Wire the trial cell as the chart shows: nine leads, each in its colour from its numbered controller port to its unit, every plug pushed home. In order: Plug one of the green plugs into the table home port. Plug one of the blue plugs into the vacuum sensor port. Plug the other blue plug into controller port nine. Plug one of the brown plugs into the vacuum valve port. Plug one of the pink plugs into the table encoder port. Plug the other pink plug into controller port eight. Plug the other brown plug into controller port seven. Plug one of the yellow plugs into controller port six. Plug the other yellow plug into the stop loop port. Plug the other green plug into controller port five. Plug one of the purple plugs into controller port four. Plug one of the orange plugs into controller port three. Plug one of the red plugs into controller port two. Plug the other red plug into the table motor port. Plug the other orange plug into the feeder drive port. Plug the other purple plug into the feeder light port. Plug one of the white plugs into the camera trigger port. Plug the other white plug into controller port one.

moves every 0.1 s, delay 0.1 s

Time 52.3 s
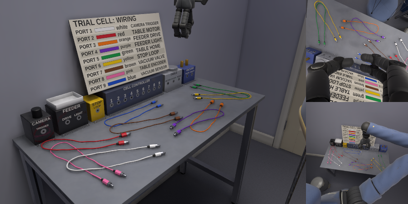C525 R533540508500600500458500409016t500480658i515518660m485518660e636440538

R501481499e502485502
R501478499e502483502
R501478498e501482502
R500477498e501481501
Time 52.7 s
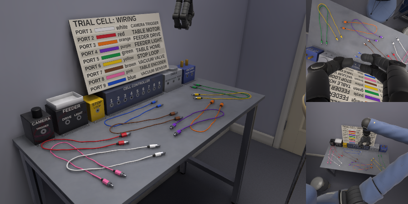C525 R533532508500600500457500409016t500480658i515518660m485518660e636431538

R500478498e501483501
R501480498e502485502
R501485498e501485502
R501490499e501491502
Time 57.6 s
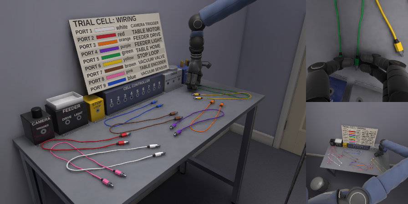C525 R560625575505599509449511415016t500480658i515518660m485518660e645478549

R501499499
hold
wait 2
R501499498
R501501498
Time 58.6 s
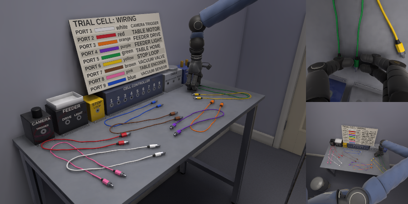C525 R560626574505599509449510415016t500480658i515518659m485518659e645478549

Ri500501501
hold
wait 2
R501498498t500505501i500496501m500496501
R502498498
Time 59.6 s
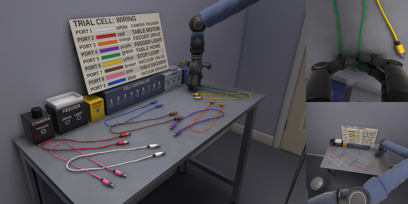C525 R561626574505599509449511415005t500486659i515513661m485513661e646480549

Rt500503498i500497498m500497498
Rt500504497i500497498m500496498
R501498499
Re498504500
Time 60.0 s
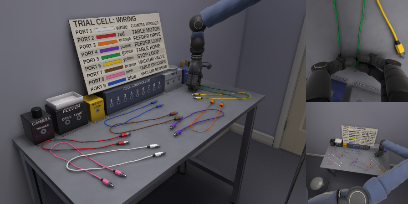C525 R561625574505599509449511415003t500486659i515511660m485512660e647481549

R501497498
R501495499i500497498
R499490499500501500500t500505497m500496498
R498484498499502500500
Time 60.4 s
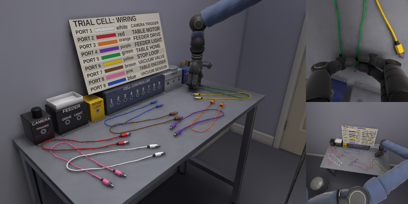C525 R561624574505599509448510415003t500486659i515511660m485512660e648481549

R494477496498505501500
R489473495497508503500t500506496i500496498m500495497
R486478492496510503500
R484487490495511503500
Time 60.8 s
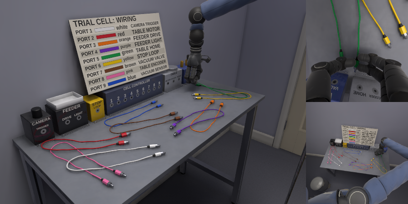C525 R557614572502600504439505421003t500486659i515510660m485512660e650480549

R483497493496509503500t500508496i500495498m500494497
R485505497498506502500
R487506501t500508495i500494497m500493496
R490504504
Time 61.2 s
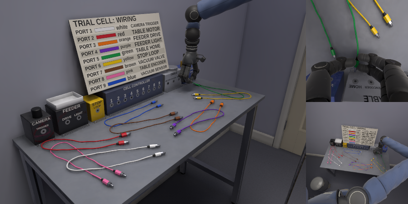C525 R549616571500600500432500427003t500486659i515510660m485512660e645480549

R494501504t500510494i500493496m500492496
R497499502
R498498501
R499498501t500511493i500492495m500490495
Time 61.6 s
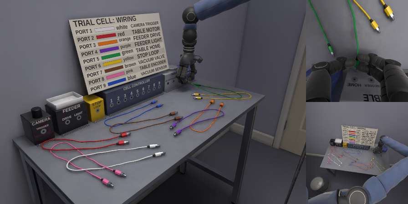C525 R547617573500600500432500427002t500486659i515510660m485512660e642481550

hold
hold
hold
R500497499t500512492i500490495m500489494
R499497501500499500500
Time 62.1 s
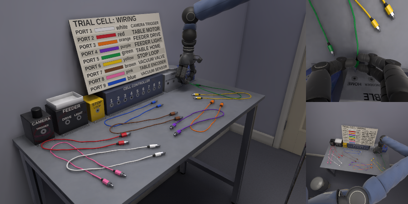C525 R547617573500600500432500427002t500486659i515510660m485512660e642481550

R498497503500497501500t500513492m500488494
R497497504500497501500
R498497504501497500500t500514491i500489494m500487493
R498497503501497500500
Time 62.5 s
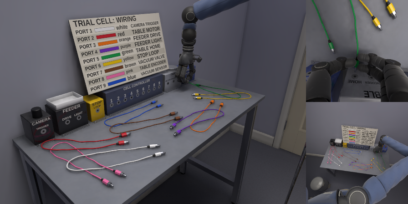C525 R546616575499600500434500424002t500486659i515510660m485512660e641481550

R497497503t500516490i500488493
R496497503
R497498502i500487492m500486492
R497498502t500517489m500485492
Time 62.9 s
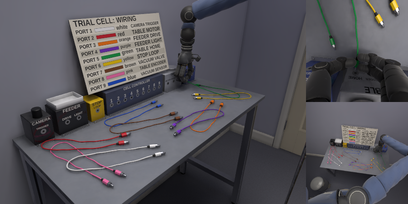C525 R544616577499600501436500423002t500487659i515510660m485512661e639481550

R497498502
R497498502
hold
R497498501e493499500
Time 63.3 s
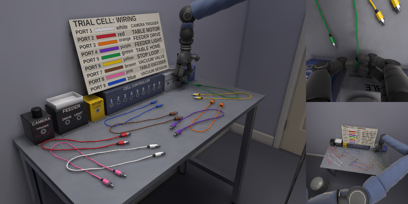C525 R543616578499600501436500423002t500487659i515510660m485512661e638481550

R497498502e492497500
R496497502e492499500
R496497503
R494498504
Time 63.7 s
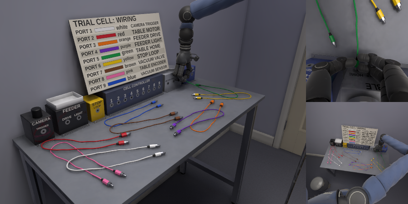C525 R543616579499600501436500423002t500487659i515510660m485512661e637480550

R493498505
R493498505
R492497506
R500498499
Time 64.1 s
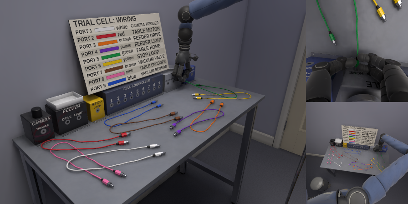C525 R542616580500600501436500423002t500487659i515510660m485512661e635480550

Rt500517488i500486492m500484491
hold
hold
hold
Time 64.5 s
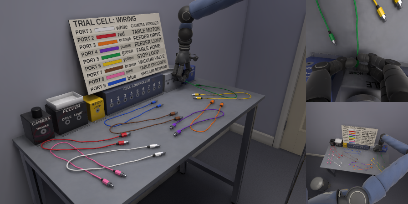C525 R542616579499600501436500423002t500487659i515510660m485512661e636480550

hold
R499497498
R500497498
hold
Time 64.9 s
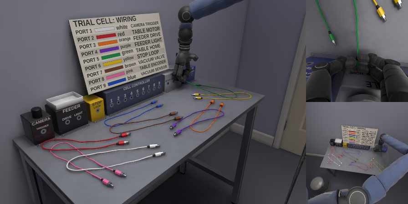C525 R542616579499600501436500423002t500487659i515510660m485512661e636480550

hold
hold
hold
hold
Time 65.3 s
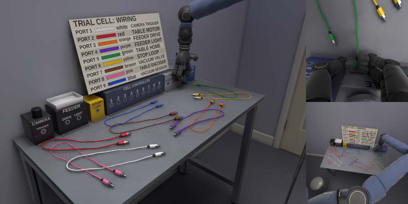C525 R542616579499600501436500423002t500487659i515510660m485512661e636480550

Rt500518488m500484491
R500497498t500514490i500489493m500487493
Rt500504496i500499497m500497496
R501497498t500494500i500509500m500507499
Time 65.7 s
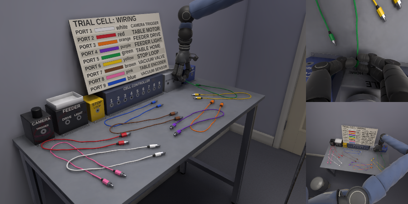C525 R542616579499600501436500423002t500486659i515510660m485512661e636480550

Rt500491501i500511500m500509499
R502496498t500490501i500511501m500510500
R503493497t500495499i500505500m500505500
R504490496t500499499
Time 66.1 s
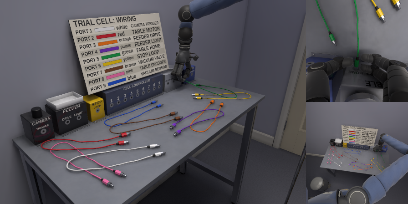C525 R542614579499600501436500423022t500477659i515521660m485521660e637480550

R507490494m500499500
R511491491
R520490488500498500500
R528488488499497500500
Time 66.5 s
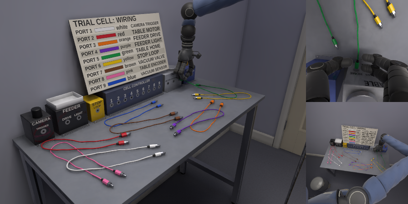C525 R548611576499600501437500422021t500478659i515521660m485520660e645479549

R532489496499495500500
R534492506499493499500
R533496514499491499500
R532499519500491499500
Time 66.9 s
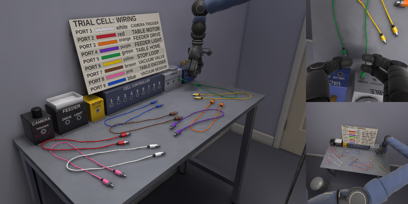C525 R562608578499600500446499416020t500478659i515521660m485520660e658479547

R533502517500492499500
R531503512500494500500
R525504506500496500500
R517504502
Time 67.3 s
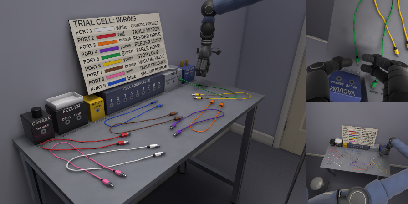C525 R575610584499600500454499411020t500478659i515521660m485520660e667480545

R510503501
R504502500
hold
hold
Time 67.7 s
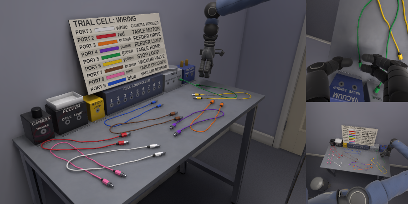C525 R577611585500600500454499411020t500478659i515521660m485520660e669480545

hold
hold
R502501498500498500500t500503500i500497501m500497501
R503505497500497500500t500503498i500498499m500498499
R506511495500495500500t500503500i500497500m500498500
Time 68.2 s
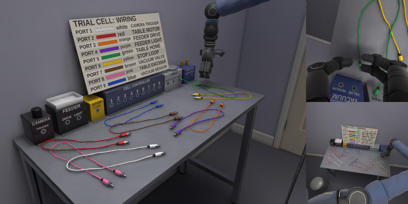C525 R578613584500600499456499410017t500480658i515519660m485519660e669481545

R508516493500492500500t500503499i500497499m500497499
R509518492501491500500t500501501i500499501m500499501
R509517492501491500500t500502499i500498499m500498499
R507512494500494500500t500499501i500500501m500501501
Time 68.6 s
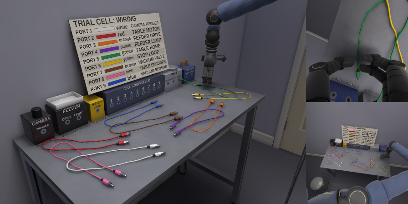C525 R581621582500600500468500405013t500482658i515517660m485517660e669482545

R504507496500497500500
R502507497
R501508498500499501500
R500507499
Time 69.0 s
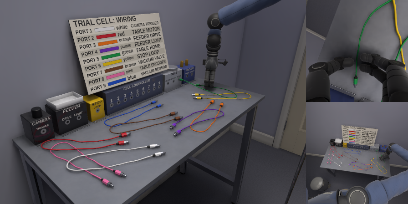C525 R582625581500600500471500404014t500481659i515517660m485518660e669482545

R500505499
Ri500501500
hold
hold
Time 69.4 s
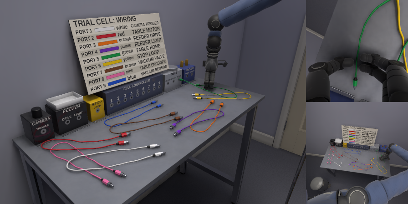C525 R582626581500600500471500404014t500481658i515517659m485517659e668482545

R502501500t500505501i500496501m500496501
R502500500500501499500
Rt500504500m500496500
Rt500504500i500495500m500495500
R502500499i500495500m500495500
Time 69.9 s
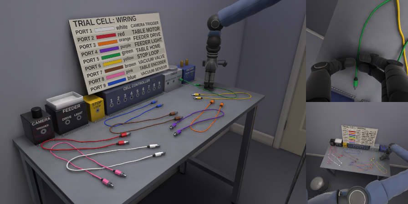C525 R582626581500600500471500404005t500486658i515513660m485513660e668482545

Rt500503500
Rt500503501i500496501m500496501
Rt500503501i500496501m500496501
R502498499t500504500i500495500m500496500
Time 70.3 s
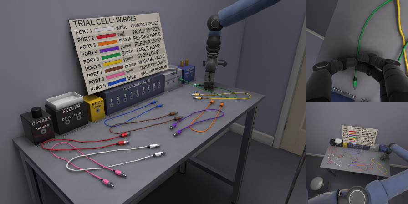C525 R582626581500600500471500404000t500489659i515508660m485508660e668482545

R502496499t500505500i500495500m500495500
R504489498t500500499i500499499m500498499
R508483496t500503497i500497498m500497498
R514482493t500506496i500495497m500495497
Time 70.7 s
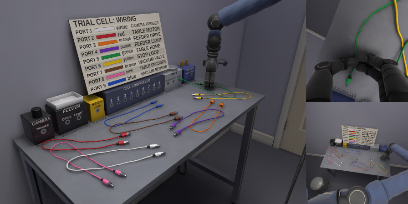C525 R583623581500600500470500404000t500490660i515506661m485507661e672482544

R520485491t500508496i500493497m500494497
R524490490
R527495489e524502490
R528501489500500500500e524503489
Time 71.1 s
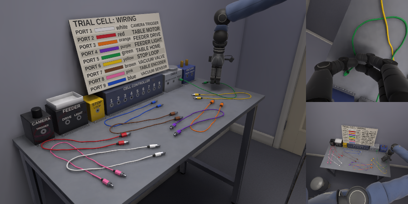C525 R593619577500600500471500404000t500491659i515505661m485506661e683481540

R528505489e522504490
R526508490i500494496
R522510490
R516510493
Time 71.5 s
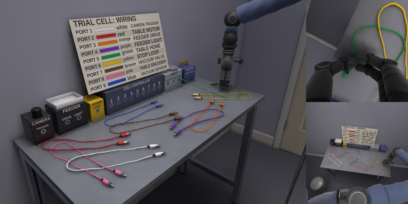C525 R604622573500600500471500404000t500491659i515505661m485506661e692482536

R510508496
R505504497
hold
hold
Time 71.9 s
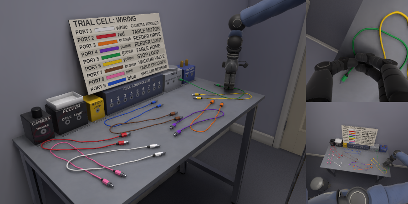C525 R608625572500600500471500404000t500491659i515505661m485506661e694482535

hold
hold
R501498499t500504496i500497497m500497497
Rt500497498i500505499m500505499
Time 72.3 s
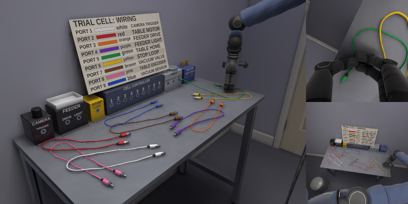C525 R608625572500600500470500404000t500491659i515505661m485506661e694482535

Rt500490499i500512499m500512499
R500496499t500488500i500514500m500513500
R500494499t500491501
R501492499i500505501
